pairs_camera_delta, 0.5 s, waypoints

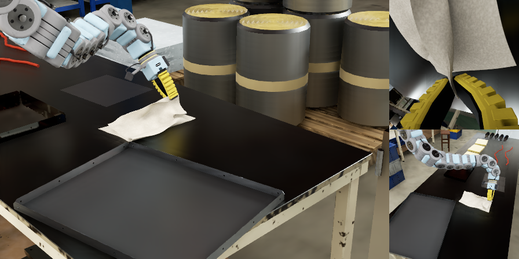R -69 -101 1869, 53 85 3, -35 19 92, 0. Camera 729, -2 -91 -41

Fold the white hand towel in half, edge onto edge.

position x=-6 y=+11 z=+32 rotation rx=-3.3 ry=-4.0 rz=-3.9 grip=-1
